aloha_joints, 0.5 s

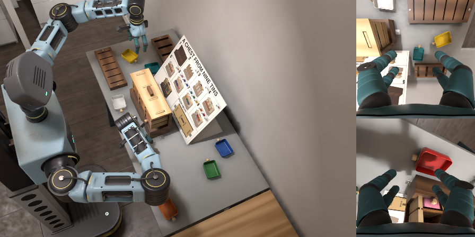R joints 94 31 -108 125 65 -72 -12, 391 -38 79, 29 9 -95, -38 92 -3, 70, tips 19 -43 131, 19 43 131, -19 43 131, -19 -43 131. L joints 99 56 -83 82 93 -105 -64, 521 345 247, -1 0 -100, 0 100 0, 70, tips 19 43 131, 19 -43 131, -19 -43 131, -19 44 131. Torso joints 654. Base. Camera 180 -645 1352, 27 43 -86, 91 -41 8
[1.720, 0.983, -1.453, 1.429, 1.625, -1.825, -1.115, 0.63, 0.019, 0.043, 0.131, 0.019, -0.043, 0.131, -0.019, -0.043, 0.131, -0.019, 0.044, 0.131, 1.635, 0.538, -1.879, 2.187, 1.130, -1.264, -0.218, 0.62, 0.019, -0.043, 0.131, 0.019, 0.043, 0.131, -0.019, 0.043, 0.131, -0.019, -0.043, 0.131, 0.654, 0.000, 0.000, 0.000]

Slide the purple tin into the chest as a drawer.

[1.720, 0.986, -1.453, 1.429, 1.619, -1.821, -1.118, 0.63, 0.019, 0.043, 0.131, 0.019, -0.044, 0.131, -0.019, -0.044, 0.131, -0.019, 0.044, 0.131, 1.730, 1.086, -1.999, 2.254, 1.375, -1.098, -1.463, 0.63, 0.019, -0.044, 0.131, 0.019, 0.043, 0.131, -0.019, 0.044, 0.131, -0.019, -0.044, 0.131, 0.654, 0.000, 0.000, 0.000]
